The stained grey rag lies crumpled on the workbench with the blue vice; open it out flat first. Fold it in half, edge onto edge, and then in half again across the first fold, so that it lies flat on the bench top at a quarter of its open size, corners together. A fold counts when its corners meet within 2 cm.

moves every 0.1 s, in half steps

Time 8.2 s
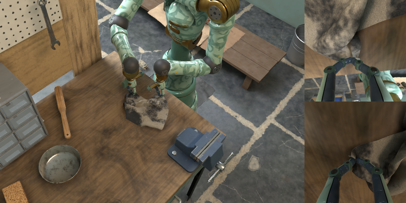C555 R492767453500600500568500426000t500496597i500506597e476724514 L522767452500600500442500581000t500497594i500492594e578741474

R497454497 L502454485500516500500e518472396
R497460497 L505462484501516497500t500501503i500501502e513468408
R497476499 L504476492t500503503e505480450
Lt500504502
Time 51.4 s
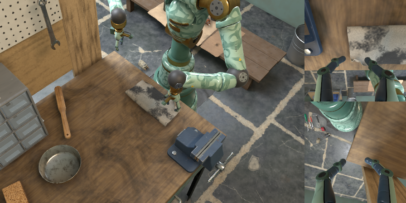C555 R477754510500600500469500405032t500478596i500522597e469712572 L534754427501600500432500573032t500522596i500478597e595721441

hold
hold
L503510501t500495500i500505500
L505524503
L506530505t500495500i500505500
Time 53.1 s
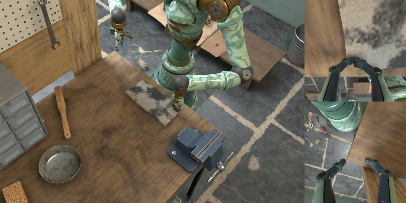C555 R477754510500600500469500405032t500478596i500522597e469712572 L541768433500600500432500573000t500504596i500496597e602723447

L515504514t500483490i500524484
L512504511
L509504510
L506506506
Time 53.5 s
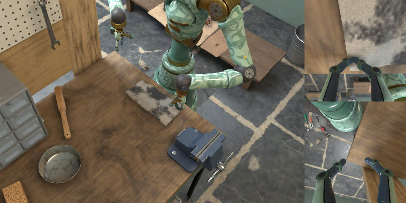C555 R477754510500600500469500405032t500478596i500522597e469712572 L543769435501600500432500573000t500502596i500496597e604722449

hold
L501502502
L501500502
hold
hold
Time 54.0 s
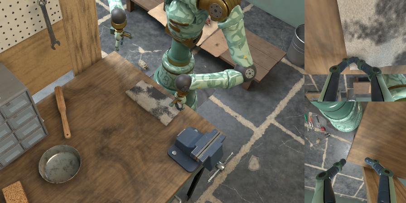C555 R477754510500600500469500405032t500478596i500522597e469712572 L543770436500600500432500573000t500502596i500496597e604722449

L503492501
L501484502t500493495i500514491
L499476496498498501500t500508500i500497498
L495474491498496501500t500519501i500484500
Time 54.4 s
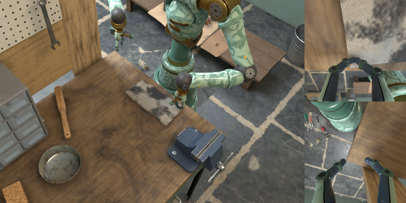C555 R477754510500600500469500405032t500478596i500522597e469712572 L543767435500600500432500573000t500504595i500496596e605722448

L491476486500494500500t500519501i500482501
L488482483t500513500
L488492483500498500500t500505500
L489498485i500497500
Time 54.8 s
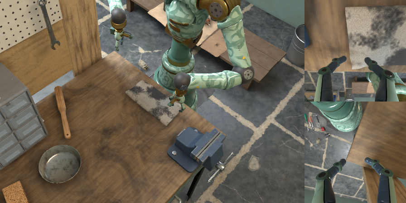C555 R477754510500600500469500405032t500478596i500522597e469712572 L540764431500600500430500571031t500522596i500479597e602722446

L495500491
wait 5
L502500499
hold
hold
hold
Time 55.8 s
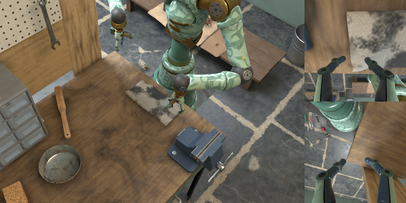C555 R477754510500600500469500405032t500478596i500522597e469712572 L540764430501600500430500571032t500522597i500479597e601722446

L497512499500494500500
L494524494500488500500e490506501
L494526494500488500500
L496522495500490500500
